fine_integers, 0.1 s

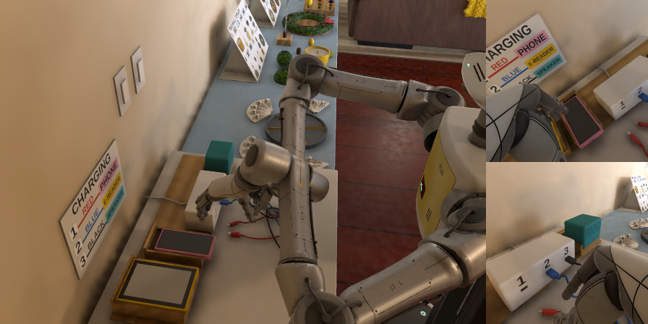R 594 -15 871, 53 26 -81, 44 -90 -1, 10, tips 15 32 134, 17 69 135, 6 47 80, -11 44 71. L 618 140 1006, -9 -8 -99, -99 9 9, 104, tips 9 10 133, 25 -112 135, 7 -113 135, -11 -113 131. Base. Camera 461 921 1805, 12 -77 -63, -98 -17 2
59431,-1530,87054,-27863,-6371,-9047,1012,1547,3181,13419,1659,6909,13541,634,4717,8020,-1071,4351,7144,61841,14027,100609,20363,-22277,-52,10370,877,990,13309,2491,-11246,13485,653,-11256,13531,-1133,-11317,13131,0,0,0

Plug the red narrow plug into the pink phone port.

59420,-1463,86786,-27952,-6431,-9022,1015,1529,3174,13419,1623,6981,13549,618,4699,8008,-1071,4352,7223,61847,14000,100610,20358,-22274,-47,10370,877,990,13309,2491,-11247,13484,653,-11255,13531,-1133,-11317,13131,5,0,1
